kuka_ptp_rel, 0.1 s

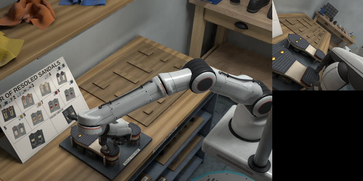R joints -58 50 59 -65 128 103, 451 463 942, 0 1 -100, 0 -100 -1, 13, tips 21 41 176, 22 89 177, 9 61 104, -14 57 93, -31 55 84. Torso joints 516. Base. Camera -233 1222 2130, 45 -60 -66, -79 -61 2

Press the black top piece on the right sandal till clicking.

PTP_REL {A1 -0.02, A2 0.14, A3 -0.09, A4 0.05, A5 -0.05, A6 0.07}
GRIP(13.8)
SET_thumb({thumb_x 0.3, thumb_y 0.5, thumb_z 1.1})
SET_index({index_x 0.3, index_y 1.7, index_z 1.0})
